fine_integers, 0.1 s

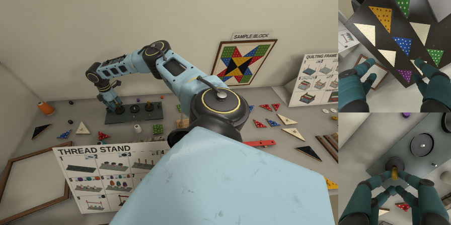R 569 -357 71, 0 -1 -100, -99 11 0, 12, tips 19 -14 131, 19 15 131, -19 9 132, -19 -6 131. L 434 316 313, 0 0 -100, 13 99 0, 80, tips 18 48 131, 19 -48 131, -19 -49 131, -19 48 131. Base. Head -64 52. Camera 88 -67 630, 27 -55 -79, -90 -44 0
56888,-35743,7128,20984,-23352,80,1240,1867,-1382,13139,1857,1477,13088,-1857,883,13163,-1857,-578,13136,43434,31581,31281,1989,31339,-33,8043,1815,4818,13077,1857,-4845,13094,-1857,-4852,13099,-1857,4839,13118,0,0,0,-11108,9102

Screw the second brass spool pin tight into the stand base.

57143,-35790,7056,19405,-24665,68,0,1867,-282,12639,1857,78,12488,-1857,-617,12363,-1857,822,12336,43418,31575,31286,1991,31340,-16,8096,1816,4840,13075,1857,-4843,13088,-1857,-4849,13092,-1857,4836,13109,-9,1,4,-11105,9103
